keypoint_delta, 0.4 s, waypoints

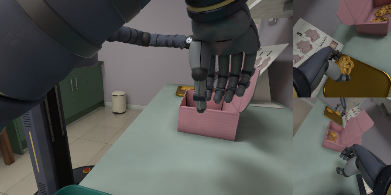R 103 68 238, 5 100 7, 63 -9 77, 36, tips 15 21 124, 22 72 126, 4 72 125, -12 73 122, -28 75 109. L 303 116 778, 1 100 0, -63 1 77, 74, tips 15 -3 125, 21 -96 127, 4 -90 125, -13 -92 122, -28 -93 108. Base. Camera 1011, 0 27 96, 100 -1 0

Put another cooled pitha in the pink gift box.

R500500500497500496503500503t500500500i500500500m500500500r500499500l500500500 L469486436502500479502500520t500496501i500495498m500503500r500502500l500500500 B500500500
